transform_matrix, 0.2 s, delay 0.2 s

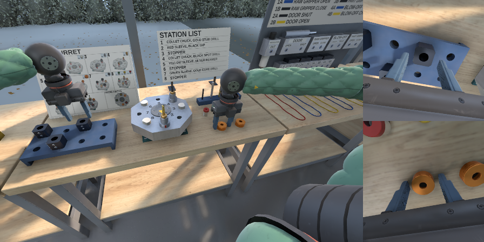R 503 -401 17, 0 0 -100, -16 -99 0, 58. L 698 134 103, 0 0 -100, -16 -99 0, 58. Base. Camera 137 -37 459, 69 -31 -65, -41 -91 0
right matrix: 0.987 -0.160 0.002 0.503 -0.160 -0.987 0.003 -0.401 0.001 -0.003 -1.000 0.017; gripper: 0.058
left matrix: 0.987 -0.159 -0.001 0.698 -0.159 -0.987 -0.004 0.134 -0.001 0.004 -1.000 0.103; gripper: 0.058
base: 0.000 0.000 0.000

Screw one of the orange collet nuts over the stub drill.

right matrix: 0.987 -0.160 0.002 0.503 -0.160 -0.987 0.004 -0.401 0.001 -0.004 -1.000 0.017; gripper: 0.018
left matrix: 0.987 -0.159 -0.002 0.698 -0.159 -0.987 -0.004 0.134 -0.001 0.004 -1.000 0.102
